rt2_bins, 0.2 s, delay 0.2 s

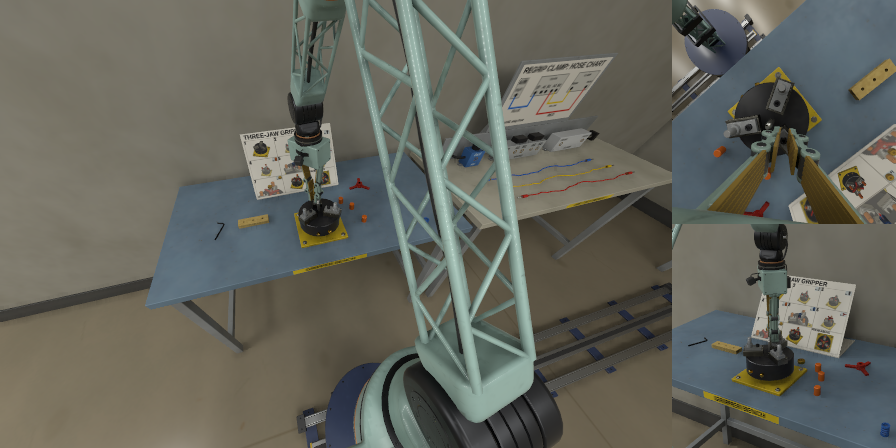R 744 96 150, 0 -1 -100, 73 68 -1, 15. Camera 56 190 745, 65 -17 -74, -26 -97 0

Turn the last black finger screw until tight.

0 127 126 128 128 128 190 218
